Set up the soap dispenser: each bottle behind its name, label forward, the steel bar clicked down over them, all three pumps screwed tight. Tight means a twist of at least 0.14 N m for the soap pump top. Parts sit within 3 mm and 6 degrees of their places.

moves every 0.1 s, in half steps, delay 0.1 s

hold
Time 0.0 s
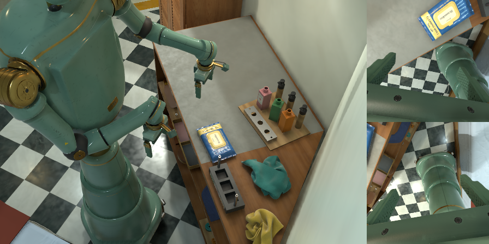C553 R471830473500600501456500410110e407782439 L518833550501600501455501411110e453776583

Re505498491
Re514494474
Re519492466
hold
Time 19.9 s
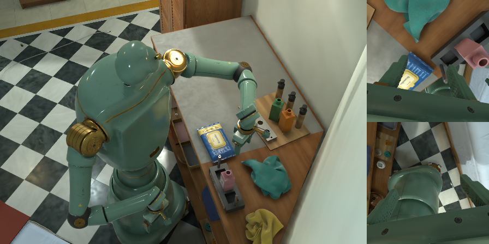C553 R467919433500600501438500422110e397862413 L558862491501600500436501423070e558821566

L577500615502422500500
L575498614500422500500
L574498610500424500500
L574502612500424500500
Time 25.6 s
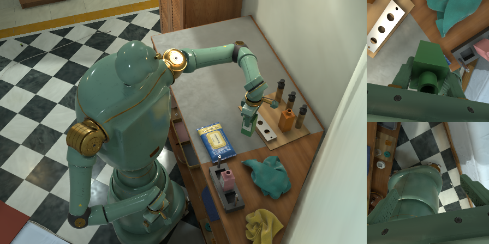C553 R467919433500600500438500422110e397862414 L563846511501600501440502420046e556811580

L411506400498572500500
L419504407498566500500e512502394
L433504422500546500500
L448508438500524502500
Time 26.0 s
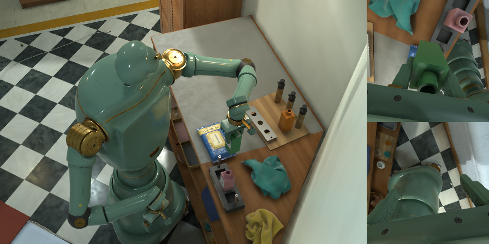C553 R467919433500600500438500422110e397862414 L545847489502600500408502460046e561813556

L466530459498510502500
L482556480
L493586495e478576504
L498604502500500500500e469592515
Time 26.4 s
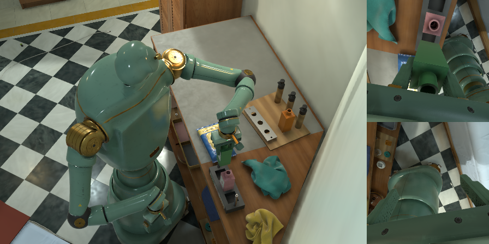C553 R467919433500600501438500422110e397862414 L537854480501600500404501471046e559818546

L498600504e465586517
L498580504
L500546504
L502516504
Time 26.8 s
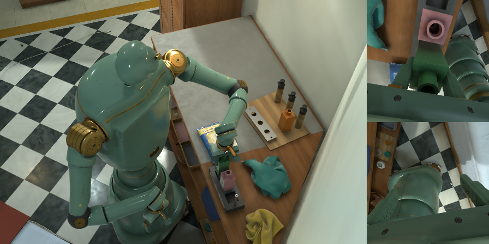C553 R467919433500600501438500422110e397862414 L536874480501600500404501471046e553835548

hold
hold
L500516500
L500534500
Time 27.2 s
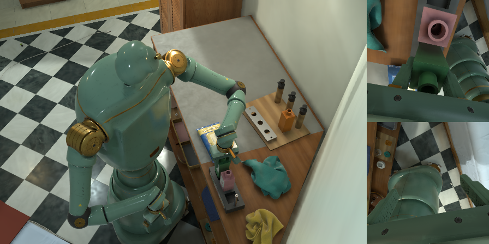C553 R467919433500600501438500422110e397862414 L537876480501600500404501471046e552837549

L500542502
L500538504
L500524504
hold
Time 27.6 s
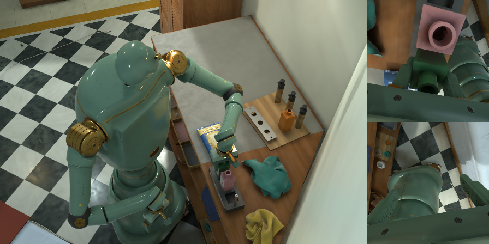C553 R467919433500600501438500422110e397862414 L537884480501600499404501471046e549842550

hold
L498502502500500500524
hold
hold
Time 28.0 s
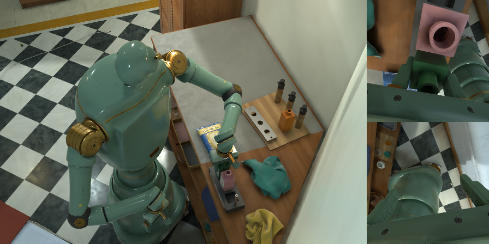C553 R467919433500600501438500422110e397862414 L537885480501600499404501471061e548843551

hold
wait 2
L500460502e513478493
L502420504e531450491
L522398518500510500500e543426504
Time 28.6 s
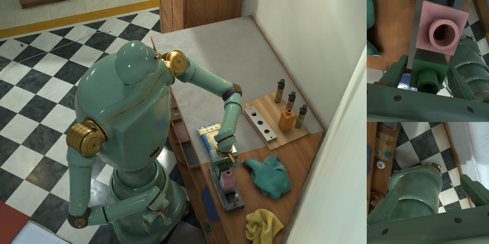C553 R467919433500600501438500422110e397862414 L537883480501600499404501471070e549841550

L545398536502524500500e539424527
L574424558502538502500e521448556
L593458576502550502504e503478578
L602484587502558500500e490498585
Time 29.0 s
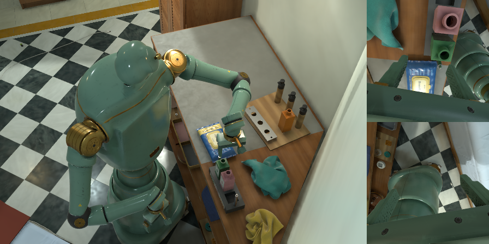C553 R467919433500600501438500422110e397862414 L546863487501600499401501486070e556828556

L601492589500560500500e483500582
L603496593500558500500e480502572
L605500595502558498500e481500560
L609502596502560498500e483496552
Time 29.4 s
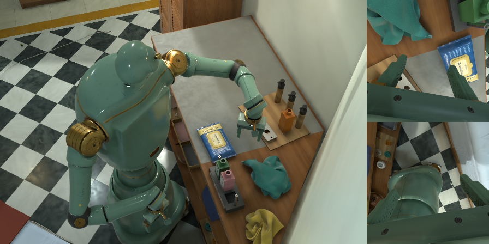C553 R467919433500600501438500422110e397862414 L568861506500600498404500529074e553828573

L609500596500560498500e486492541
L607502599500558498500
L603506595502558498500e495500512
L605508593502558498500e500504496
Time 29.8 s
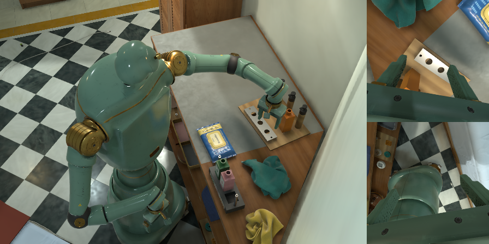C553 R467918433500600501437500422110e397862414 L591861526499600498426501567074e550827582

L605508591502558496500e506512475
L587512574502550496500
L565514554502538498500
L537508529502520498500
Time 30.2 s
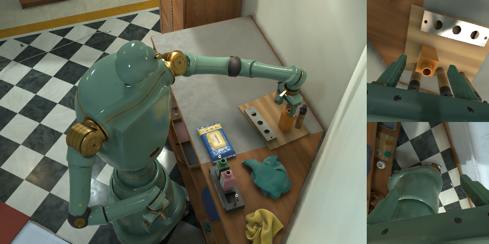C553 R467919433500600500438500422110e397862414 L612863544499600498459501591074e551829578

L513504511
hold
hold
L498500502500458500503
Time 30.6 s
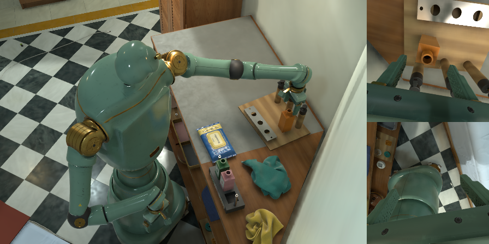C553 R467919433500600501438500422110e397862414 L617865548499600498467501594074e552829574

L499500506500414500495
L499500508500398500500
L499500506500396500495e499494510
L498500504500394500500
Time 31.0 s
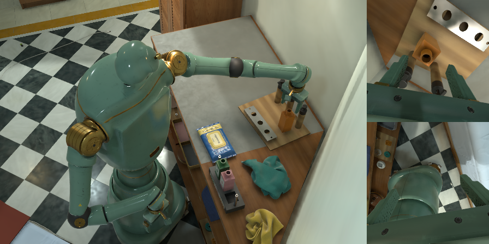C553 R467919433500600501438500422110e397862414 L617865549500600499426501567069e552827577

L498500504500396500497
L499498506500396500500
L499500506500404500500
L500500504500438500500
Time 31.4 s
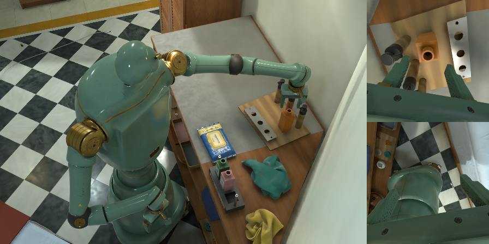C553 R467919433500600501438500422110e397862414 L617865550501600499400501496064e552825579

L500498500500478500500
L500498500
hold
L498504500498500500500
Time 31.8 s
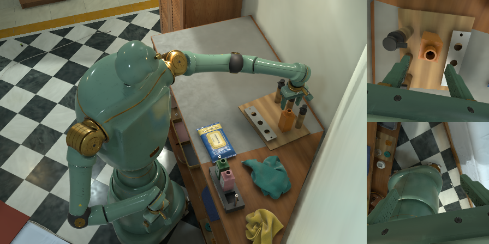C553 R467919433500600501438500422110e397862414 L617865550501600500405501468064e552824580

L498530500
L496560500500498500500e489532493
L496576500
L498572502
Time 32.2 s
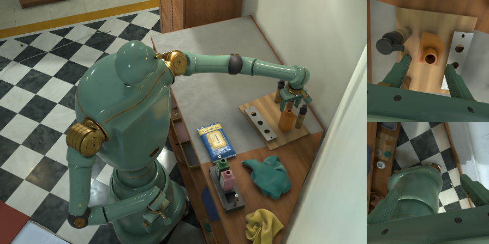C553 R467919433500600501438500422110e397862414 L616872550501600500405501468064e551828580

L498556502
L498540500
L500520500
hold
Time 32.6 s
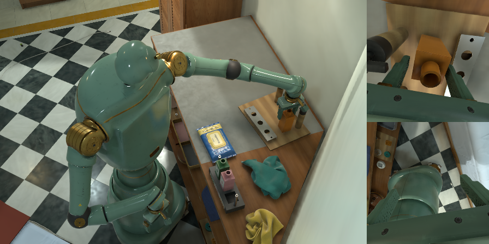C553 R467919433500600501438500422110e397862414 L616884551501600500405501468064e549833578

hold
L498498500
hold
L500500500500500500460
L500500500500500500460
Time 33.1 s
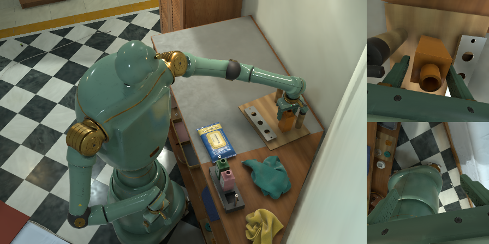C553 R467919433500600501438500422110e397862414 L616885550501600500405501468064e549833578

L498498500500500500460
L498498500
hold
hold
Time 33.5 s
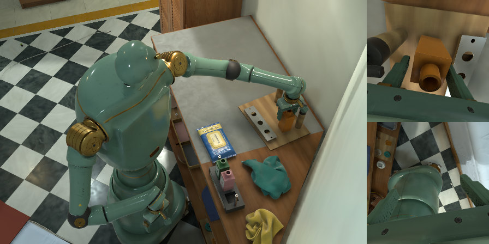C553 R467919433500600501438500422110e397862414 L616885550501600500405501468064e549833578

L500500500500500500460
L500500500500500500490
L500494500500500500490
L500472500500500500490
L500446500
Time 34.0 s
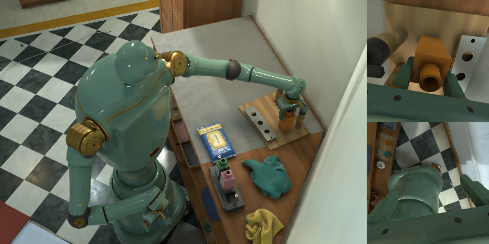C553 R467919433500600501438500422110e397862414 L616885550501600500405501468046e549833578

L493422491
L486412481
L482422480
L480444482
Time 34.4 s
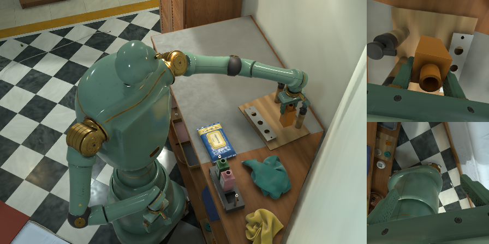C553 R467919433500600500438500422110e397862414 L615871549502600500405502468046e550828580

L487470489
L496488496
hold
hold
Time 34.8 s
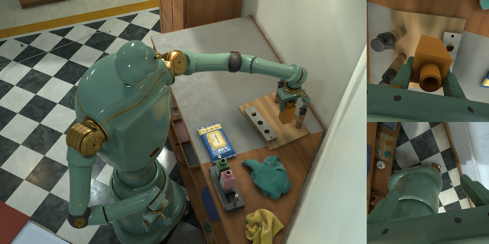C553 R467919433500600501438500422110e397862414 L612863546501600500405501468046e551825582

L479486464500532500500
L455474428500564500500
L437464403500586500500
L428458394500598500500e514490475
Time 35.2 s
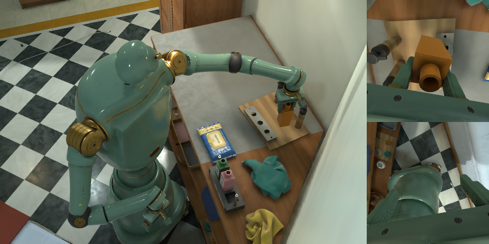C553 R467918434500600500438500422110e397862414 L610862541501600500402501483046e552825581

L428458390498604500500e521476468
L430458394498604502500e525468462
L428456392498606502500e526464451
L428458392498604500500e525460443
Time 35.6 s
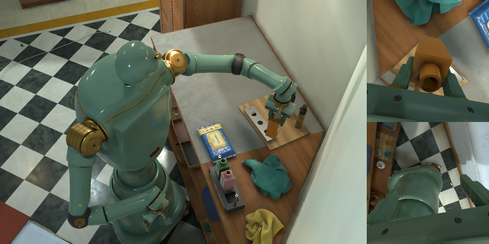C553 R467919433500600500438500422110e397862414 L593853516501600499420501560046e556820574

L426464394498604500500e522462438
L429474400500604502500e518474428
L426488398500606502500e511488419
L429502400498604502500e504496415
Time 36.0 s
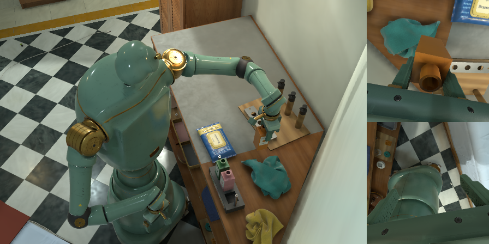C553 R467919433500600500438500422110e397862414 L578846494499600499485501599046e560813560

L428508398498604502500e496506410
L430506398498604502500e489510403
L432504398498604502500e483504401
L437502401498600502500e477504402
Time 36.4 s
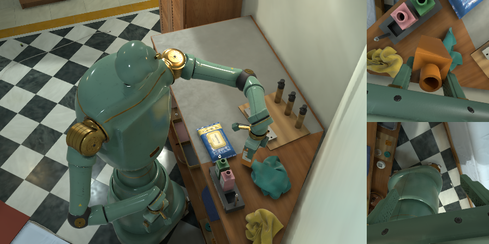C553 R467918433500600500438500422110e397862414 L565847475498600500551501586046e560814540

L442500411498578500500e474498414
L445506423498554500500e473500426
L461524449498526500500
L477550470
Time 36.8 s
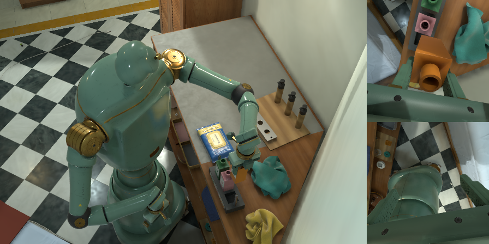C553 R467919433500600501438500422110e397862414 L550848453497600502594502534046e555813521

L491580487
L496602496
L498604502
L501588506
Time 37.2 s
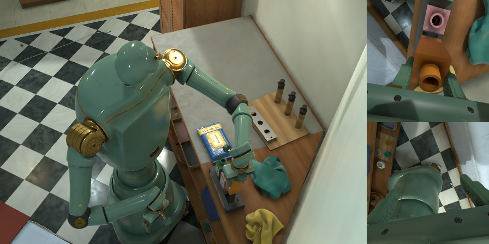C553 R467919433500600501438500422110e397862414 L547861448497600502595502530046e549825518

L503552506
L500518504
hold
hold
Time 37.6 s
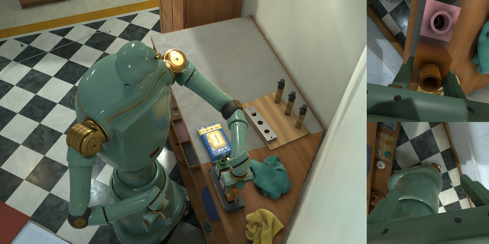C553 R467919433500600501438500422110e397862414 L547876449497600501595502530046e546834520

hold
hold
L500504498500502498500
L499512494498502496500e488516497
L499522494
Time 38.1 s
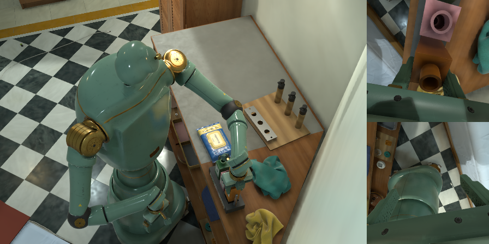C553 R467919433500600501438500422110e397862414 L547877449498600501595502530046e546834520

L500530498
L502536500
L500532500
L500518500
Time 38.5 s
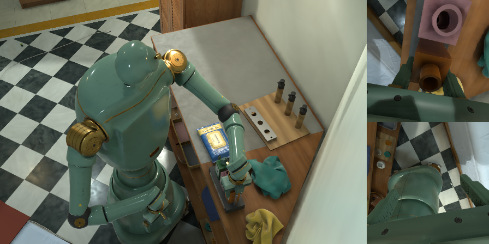C553 R467919433500600501438500422110e397862414 L547884448498600501596501530046e543839519

hold
hold
hold
L500506500500500500524
hold
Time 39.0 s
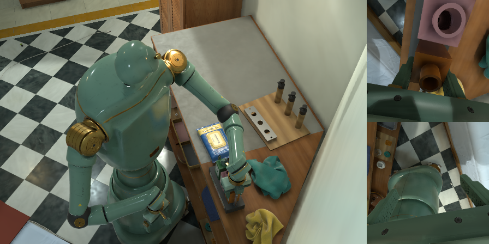C553 R467919433500600501438500422110e397862414 L547885448499600501596501530046e542839519

hold
hold
hold
hold
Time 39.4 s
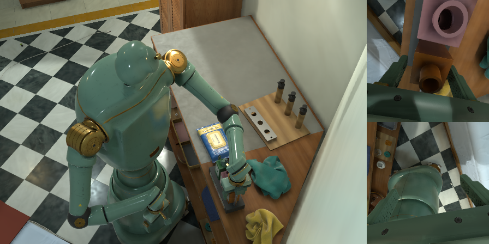C553 R467919433500600501438500422110e397862414 L547886448499600501596501529070e542840519

L500460500
L500420504500498500500
L508400521500482500500
L516400543500462500500
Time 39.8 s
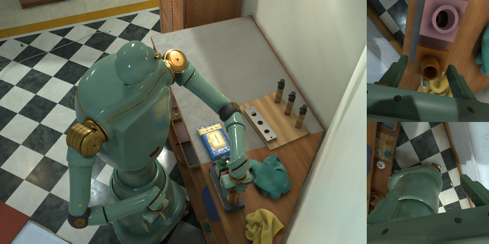C553 R467919433500600501438500422110e397862414 L547878448499600500595501530070e545836519

L527426572500440500500
L535454595502420502504
L540480611502406502500
L543490619502398502500
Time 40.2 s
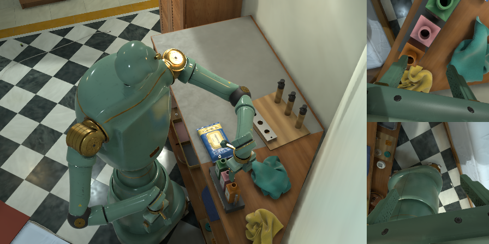C553 R467919433500600501438500422110e397862414 L552862462499600499575501566072e556824533

L541498619500396502500e515474621
L541502619500396502500e503480618
L541502619502394502500
L541500619502394502500
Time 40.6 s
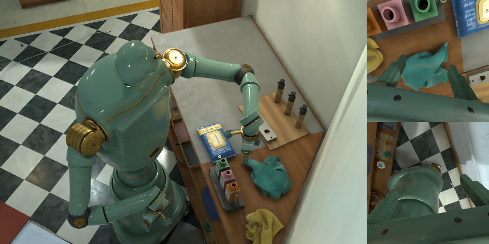C553 R467919433500600501438500422110e397862414 L561861486500600498509502600074e559818559

L543500615502394502503
L546502612502396502500
L550502612502396500500
L551498614502394500497
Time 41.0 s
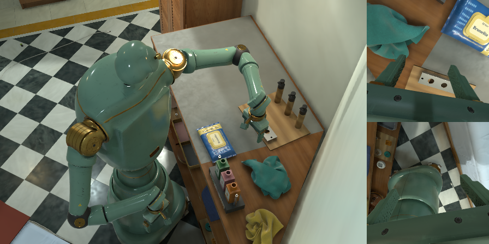C553 R467919433500600501438500422110e397862414 L571862510500600498436501577077e555811581

L547494614500396500500
L544494612500398500500
L544498610500396500500
L542510603500402502500
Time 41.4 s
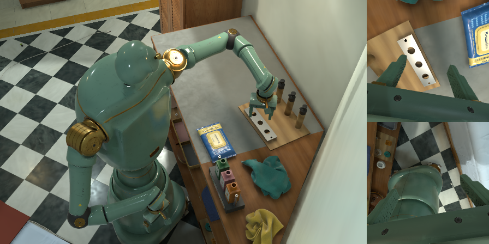C553 R467919433500600501438500422110e397862414 L582861535501600499400501510074e546804599

L529546576502432500500
L516582547502464500500
L506594522500486500500
L501584506
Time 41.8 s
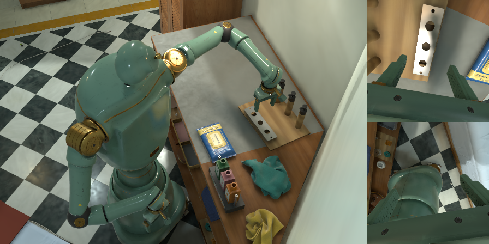C553 R467919433500600501438500422110e397862414 L588871552501600500409501458074e541802605

L498550498
L498518498
hold
hold
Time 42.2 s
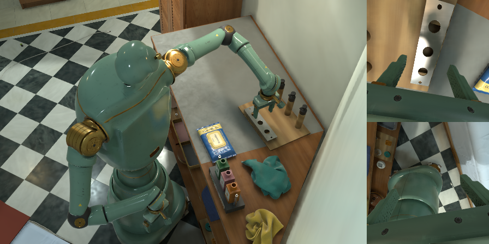C553 R467919433500600501438500422110e397862414 L588882553501600500410501456074e542804604

hold
hold
L500528500
L502560502
L500574502
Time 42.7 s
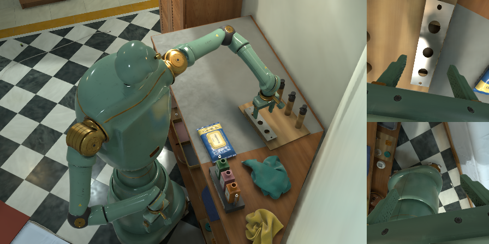C553 R467918433500600501438500422110e397862414 L588885553501600500410501457074e543805603

L498572502
L496556502
L496538502
L498520502
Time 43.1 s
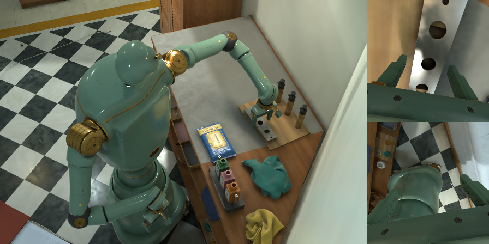C553 R467919433500600501438500422110e397862414 L588900553501600500410500457074e544811600

hold
L500500500
hold
L498500500500502500460
L498498500500502500460
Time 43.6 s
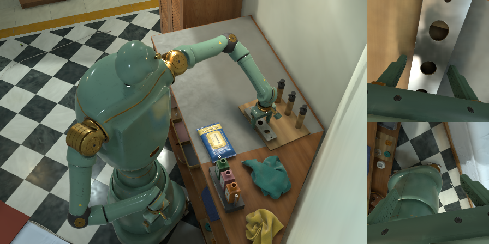C553 R467919433500600501438500422110e397862414 L588902553501600500410501457074e545812599

L500498500500500500460
L500498500500498500490
L500494500500500500490
L498476500500500500490
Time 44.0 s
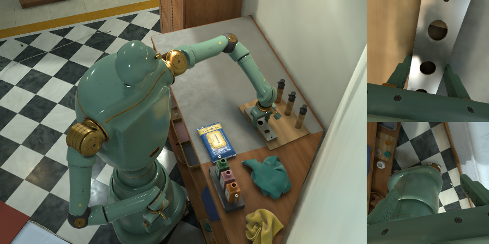C553 R467919433500600501438500422110e397862414 L588902553501600500410501457056e545812599

L492454499
L475434490
L460424482
L458432480
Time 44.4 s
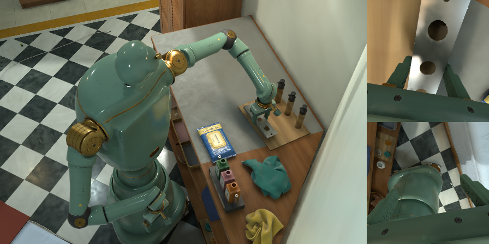C553 R467919433500600501438500422110e397862414 L586894552501600500410501457056e543808602

L466452483500500500500
L479474488
hold
hold
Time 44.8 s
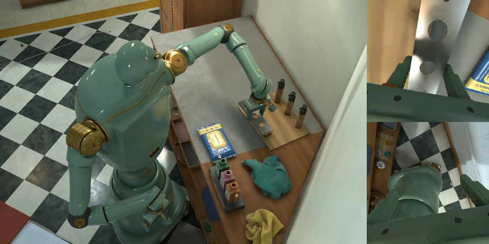C553 R467919433500600501438500422110e397862414 L579883549502600500410502457056e541803606

L500498500
L497494494
L485476467500502500500
L470456436500504500500
